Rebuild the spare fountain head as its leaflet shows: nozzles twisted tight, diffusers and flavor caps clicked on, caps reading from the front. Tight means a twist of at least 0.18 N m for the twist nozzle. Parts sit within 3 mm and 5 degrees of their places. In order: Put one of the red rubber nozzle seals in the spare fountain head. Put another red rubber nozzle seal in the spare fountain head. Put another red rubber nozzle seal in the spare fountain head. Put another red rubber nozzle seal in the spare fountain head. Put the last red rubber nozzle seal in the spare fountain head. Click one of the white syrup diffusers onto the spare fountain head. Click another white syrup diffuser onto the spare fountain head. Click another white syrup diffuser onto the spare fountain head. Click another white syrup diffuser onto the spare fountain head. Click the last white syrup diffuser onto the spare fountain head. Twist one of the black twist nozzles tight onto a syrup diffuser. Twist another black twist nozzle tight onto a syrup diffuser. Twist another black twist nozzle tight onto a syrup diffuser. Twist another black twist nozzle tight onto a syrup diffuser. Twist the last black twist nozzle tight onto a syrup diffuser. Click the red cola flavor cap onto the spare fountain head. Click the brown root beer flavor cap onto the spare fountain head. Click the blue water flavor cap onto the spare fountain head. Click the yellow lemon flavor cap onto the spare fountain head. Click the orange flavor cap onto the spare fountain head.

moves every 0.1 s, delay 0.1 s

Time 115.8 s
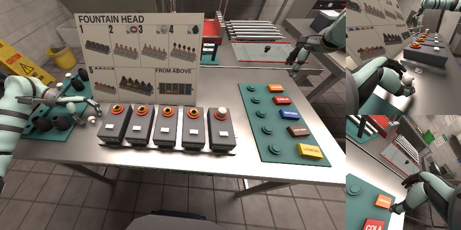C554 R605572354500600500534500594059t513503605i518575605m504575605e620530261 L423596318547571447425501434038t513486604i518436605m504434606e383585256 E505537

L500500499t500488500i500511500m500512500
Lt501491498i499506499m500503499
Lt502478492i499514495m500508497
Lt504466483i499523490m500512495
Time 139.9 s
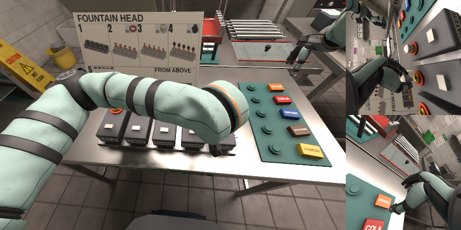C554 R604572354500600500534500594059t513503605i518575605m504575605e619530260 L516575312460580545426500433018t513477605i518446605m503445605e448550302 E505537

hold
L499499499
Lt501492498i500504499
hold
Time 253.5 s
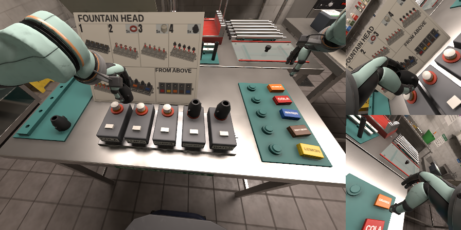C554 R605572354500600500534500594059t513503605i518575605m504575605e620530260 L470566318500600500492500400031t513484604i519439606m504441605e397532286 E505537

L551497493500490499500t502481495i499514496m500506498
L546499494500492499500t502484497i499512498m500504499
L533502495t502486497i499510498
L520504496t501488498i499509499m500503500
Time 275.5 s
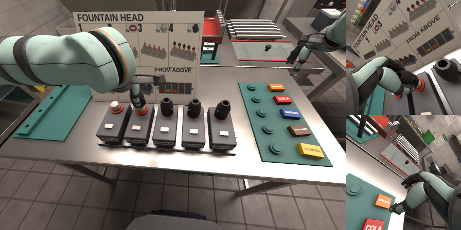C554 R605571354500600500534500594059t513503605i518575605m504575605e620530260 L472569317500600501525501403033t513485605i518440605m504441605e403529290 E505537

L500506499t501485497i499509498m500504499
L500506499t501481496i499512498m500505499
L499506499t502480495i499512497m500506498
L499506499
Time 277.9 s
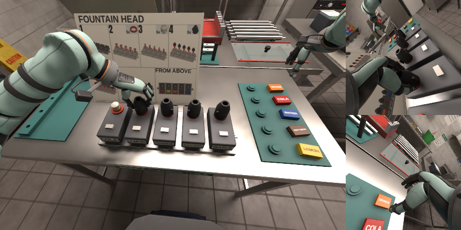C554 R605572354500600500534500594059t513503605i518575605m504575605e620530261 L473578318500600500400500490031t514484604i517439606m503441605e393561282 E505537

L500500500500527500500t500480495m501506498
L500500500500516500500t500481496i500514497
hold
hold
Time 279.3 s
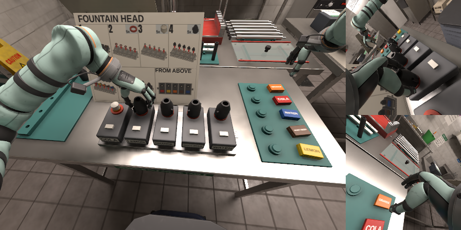C554 R605572354500600500534500594059t513503605i518575605m504575605e620530260 L473578317500600500401500488053t513494605i518428606m503429605e392561281 E505537

L499498498500458499500
L500498498500458499500e493489496
L500499499500458500500
L500499499500458499500
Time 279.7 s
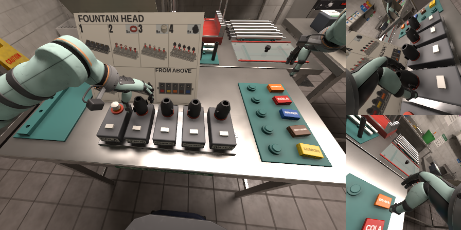C554 R605572354500600500534500594059t513503605i518575605m504575605e620530260 L473578317500600500428499430063t513498605i518423606m503423605e389554279 E505537

L500498499500458499500
L500498499500457500500
L500498498500457500500
L500498499500459500500
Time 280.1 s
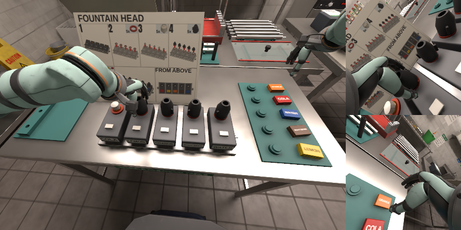C554 R605572354500600500534500594059t513503605i518575605m504575605e620530260 L473578317500600500485500401063t513499605i518423606m503423605e395544286 E505537

L500498499500466500500
L500498499500474500500
L499498499500485501500
hold
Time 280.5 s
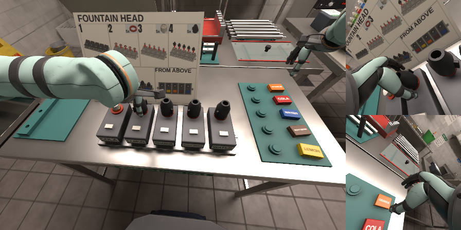C554 R604572354500600500534500594059t513503605i518575605m504575605e619530260 L473577317500600501525501403063t513499605i518423606m503423605e403534291 E505537

hold
hold
L500499498t500494500i500504500m500506501
L500500498t500489500i500510500m500511501
L500500499t500488500i500511500m500512500
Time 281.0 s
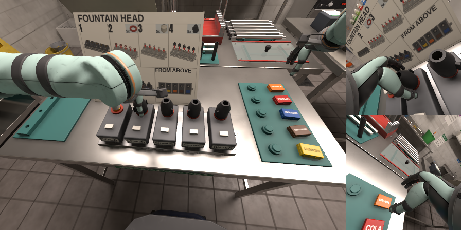C554 R605572354500600500534500594059t513503605i518575605m504575605e620530260 L473577317500600500525501403059t513496605i518425606m503425605e404534291 E505537

Lt500489500i500511500m500512500
Lt500491500i500510500m500506500
L499498499500501499500t500497500i500505500m500505500
L499498499500509499500i500502499m500501499e493515497
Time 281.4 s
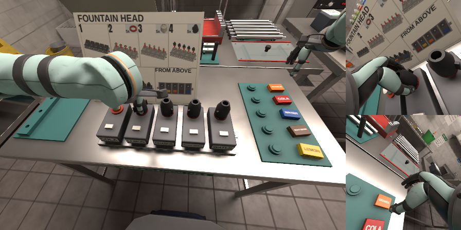C554 R605572354500600500534500594059t513503605i518575605m504575605e620530260 L473578317500600500525500403035t513486605i518438606m503438606e403534291 E505537

L500499499500518500500t501482496i499511497m500506498
L499499499500528500500t503468489i499520493m500510496
L499499499500535500500t502472491i499518495m500509497
L499499499501537500500t502469489i499520494m501510497
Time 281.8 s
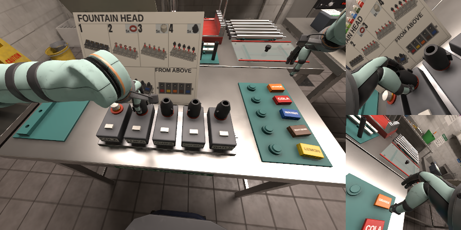C554 R605572354500600500534500594059t513503605i518575605m504575605e620530260 L473578317500600500492500400031t513483604i518439605m503440605e395544286 E505537

L499498499501538499500t502467487i499522493m501510497e481528482
L499498499500538499500t502466486i500523492
L500499500500538500500t502471489i500520494m501509497
L500499500500538500500t501476492i500517495m501508497
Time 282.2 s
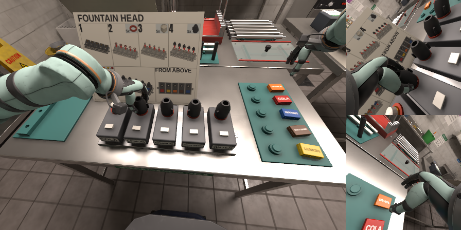C554 R605572354500600500534500594059t513503605i518575605m504575605e620530260 L473578317500600500439500421031t514483604i518439605m503440605e389554279 E505537

L500498500500538500500t500480495i499513497m500506499e501518498
L500498500500538500500t500484496i499511498m500505499
L500499499500537500500t499486497i499510498m500504499
L500499499500531500500t498488497i499509498m500503499
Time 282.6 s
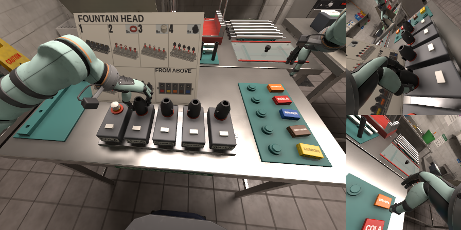C554 R605572354500600500534500594059t513503605i518575605m504575605e620530260 L473578317500600500406500467032t515483604i518438605m503440605e390560280 E505537

L500498499499524500500t496488498
L500498498499514500500t494481495i500515496m501505498
Lt495472491i501521494m501508498
Lt494469489i501524493m501509497
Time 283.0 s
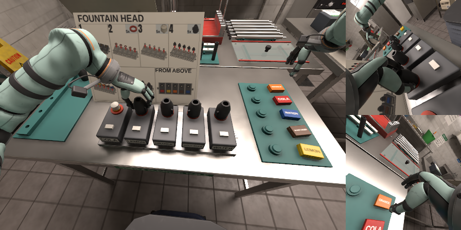C554 R605572354500600500534500594059t513503605i518575605m504575605e620530260 L473578317500600500400500495031t518483604i516437605m502441604e393561281 E505537

Lt494469488
Lt497477493i500518495m501506498
Lt498492498i499506499m501502499
L500497498t500501500i499500500m500499500
Lt500502500i500499500m500499500
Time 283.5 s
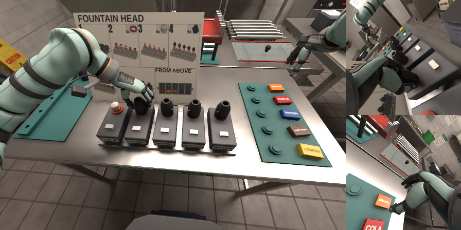C554 R605572354500600500534500594059t513503605i518575605m504575605e620530260 L473578317500600500400500495032t518483604i517437605m502441605e393561282 E505537

L500496497t500502500i500498500m500498500
L500486497t499502500i500498500m500498500
L499474499t499505500i500495500m501493500
L495461500500499500500t497510500i500489500m501486500e502480506
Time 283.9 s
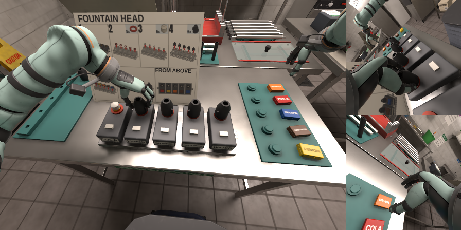C554 R605572354500600500534500594059t513503605i518575605m504575605e620530260 L473574317500600500400500496037t518486604i517434605m502438605e393557283 E505537

L489453500500496500500t496512500i501489500m501485500
L474459502500491500500t496509500m501490500
L459470504500487500500
L450482504500484500500t498502500
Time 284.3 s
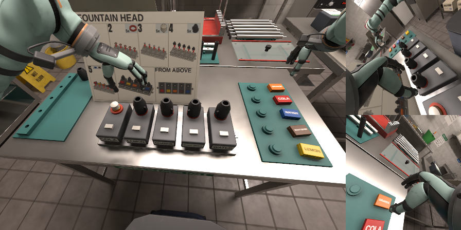C554 R604572354500600500534500594059t513503605i518575605m504575605e619530260 L464557318500600500401500486061t515497604i517423605m503423605e387545278 E505537

L447491506500482500500
L446496509500481500500
L447499512500481500500
L449499517500482501500
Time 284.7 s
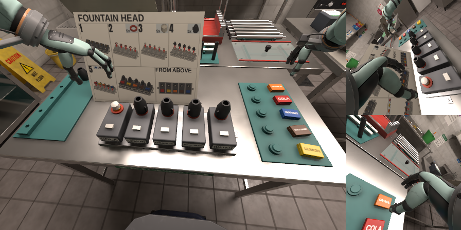C554 R605571354500600500534500594059t513503605i518575605m504575605e620530260 L442553322501600500408501460063t513498604i518423605m503423605e376540262 E505537

L451499522500482501500
L454499528500481501500
L457499533500481501500
L462500538500482501500
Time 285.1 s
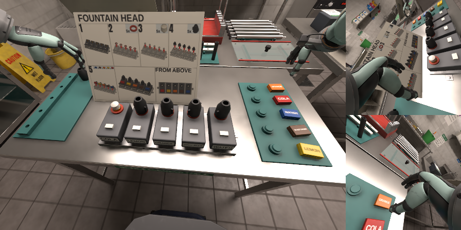C554 R605571354500600500534500594059t513503605i518575605m504575605e620530260 L420553333501600500423501436063t513498604i518423605m503423605e374538259 E505537

L467500542501481501500
L472500545501481501500
L476500547501481501500
L479502548501481502500
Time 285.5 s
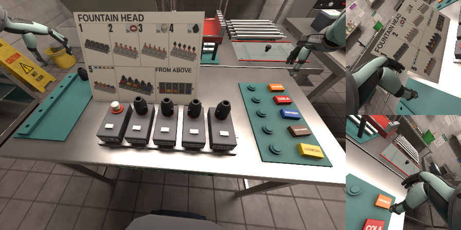C554 R605571354500600500534500594059t513503605i518575605m504575605e620530260 L406553352502600499444500417063t513498604i518423605m503423605e381540270 E505537

L482508548501482502500
L485520543501482502500
L488531536501482502500
L492538525502485502500
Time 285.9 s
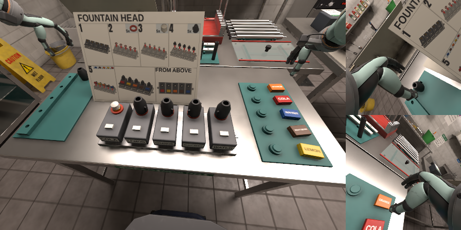C554 R605571354500600500534500594059t513503605i518575605m504575605e620530260 L397560371502600499469499405063t513498604i518423605m503423605e392542283 E505537

L496540514502490502500
L499533506
L501522502501499501500
L502513500
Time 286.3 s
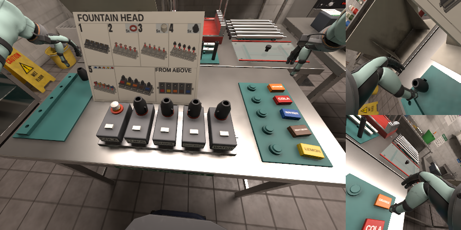C554 R605571354500600500534500594059t513503605i518575605m504575605e620530260 L395576378501600500481500402063t513498604i518423605m503423605e393549284 E505537

L501507498
L501503498
hold
L501499499
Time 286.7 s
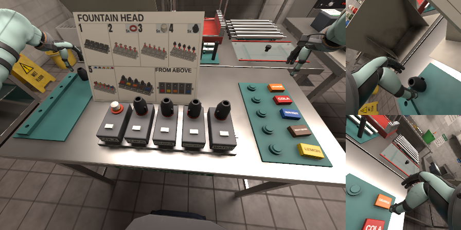C554 R605571354500600500534500594059t513503605i518575605m504575605e620530260 L395579378500600500481500402063t513498604i518423605m503423605e393550283 E505537

hold
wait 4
L502498497
hold
hold
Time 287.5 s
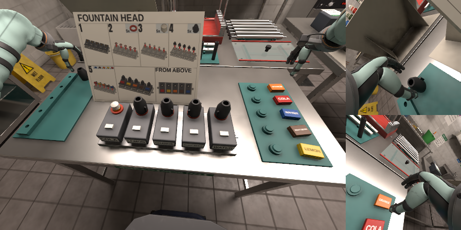C554 R605571354500600500534500594059t513503605i518575605m504575605e620530260 L395579378500600500481500402063t513498604i518423605m503423605e393550283 E505537

hold
L499509498
L499520498
L499523498
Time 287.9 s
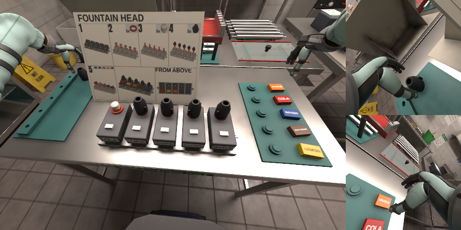C554 R605571354500600500534500594059t513503605i518575605m504575605e620530260 L395584378500600500481500402063t513498604i518423605m503423605e392553283 E505537

L500521498
L500515498
L500508498
hold
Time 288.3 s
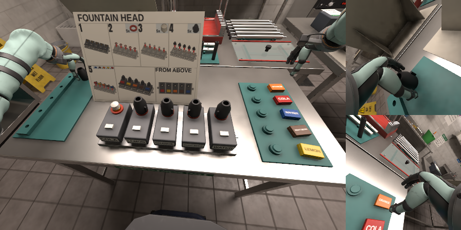C554 R605571354500600500534500594059t513503605i518575605m504575605e620530260 L395592377500600500481500402063t513498604i518423605m503423605e392556282 E505537

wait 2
L501499499t500494500i500506500m500506500
Lt500488500i500511500m500511500
Lt500487500i500512500m500512500
Lt500488500i500512500m500512500
